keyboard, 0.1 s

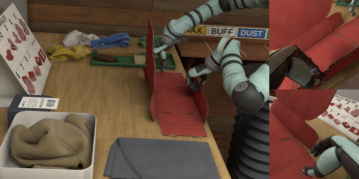R 139 614 1635, 7 90 -42, -88 -14 -45, 35, tips 12 16 104, 18 64 106, 4 63 105. L 259 587 1394, 5 96 27, 100 -7 6, 0, tips 13 -19 104, 16 -27 98, 4 -29 100. Base. Camera 645, 3 40 92, 100 -7 0

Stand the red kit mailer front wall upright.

R> a5 s1 k2 e3 l2
